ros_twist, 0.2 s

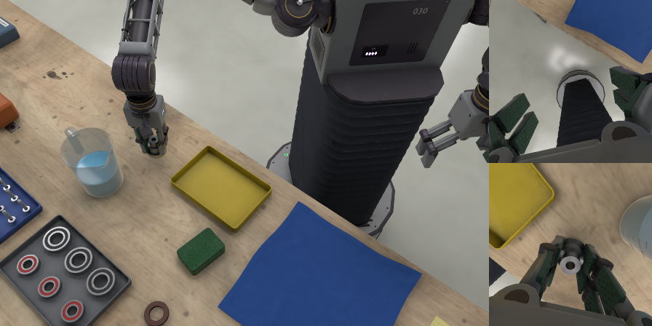R 271 -640 78, 0 0 -100, -20 -98 0, 31. L 507 -26 256, 0 0 -100, 0 -100 0, 112. Camera 931 -480 879, -58 6 -81, 10 99 0

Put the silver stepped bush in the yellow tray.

right_twist: {linear: {x: 0.062, y: 0.078, z: 0.050}, angular: {x: 0.00, y: 0.02, z: 0.20}}
right_gripper: {position: 0.020}
left_twist: {linear: {x: 0.000, y: 0.000, z: 0.000}, angular: {x: 0.00, y: 0.00, z: 0.00}}
left_gripper: {position: 0.112}
